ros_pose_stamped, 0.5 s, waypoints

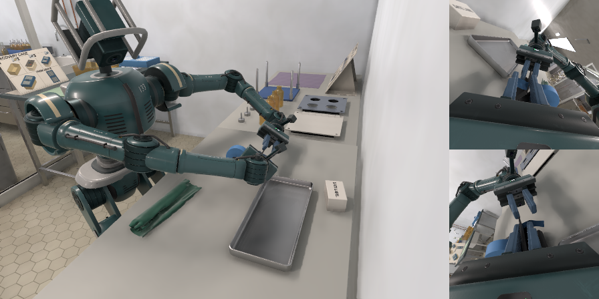R 478 231 950, -44 84 -33, 80 20 -57, 14. L 484 273 960, 39 -92 -7, -74 -36 57, 24. Base. Camera 933 -485 1440, -57 67 -48, 77 63 -5
right_pose: {position: {x: 0.4780, y: 0.2311, z: 0.9501}, orientation: {x: -0.620, y: -0.529, z: -0.127, w: 0.565}}
right_gripper: {position: 0.0138}
left_pose: {position: {x: 0.4836, y: 0.2729, z: 0.9602}, orientation: {x: 0.704, y: -0.205, z: 0.430, w: 0.527}}
left_gripper: {position: 0.0244}
base: {forward: 0.0000, left: 0.0000, turn_left: 0.000}

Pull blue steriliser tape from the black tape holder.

right_pose: {position: {x: 0.4763, y: 0.2375, z: 0.9485}, orientation: {x: -0.620, y: -0.528, z: -0.129, w: 0.566}}
right_gripper: {position: 0.0135}
left_pose: {position: {x: 0.4843, y: 0.2727, z: 0.9594}, orientation: {x: 0.704, y: -0.204, z: 0.430, w: 0.526}}
left_gripper: {position: 0.0237}
